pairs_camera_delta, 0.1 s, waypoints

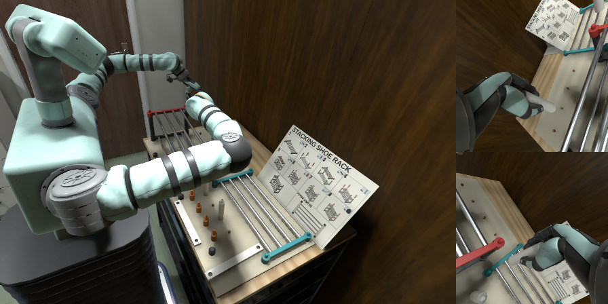R -39 -51 942, -6 79 61, 73 -39 57, 14, tips 13 24 104, 20 49 106, 5 51 106. L -162 -248 1171, -5 80 60, -100 -6 -1, 14, tips 12 -25 104, 20 -51 105, 6 -52 105. Base. Camera 783, 7 -80 -60

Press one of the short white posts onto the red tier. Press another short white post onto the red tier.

R: position x=-14 y=-29 z=+19 rotation rx=-0.7 ry=-0.7 rz=+0.6 grip=-13 thumb thumb_x=+2 thumb_y=+21 thumb_z=-8 index index_x=-3 index_y=-11 index_z=-4 middle middle_x=+0 middle_y=-11 middle_z=-5 | L: position x=-36 y=-42 z=+49 rotation rx=+0.3 ry=-0.6 rz=+0.8 grip=-14 thumb thumb_x=+2 thumb_y=-22 thumb_z=-8 index index_x=-2 index_y=+10 index_z=-3 middle middle_x=-1 middle_y=+12 middle_z=-6 | base forward=+0 left=-1 turn_left=+0.0
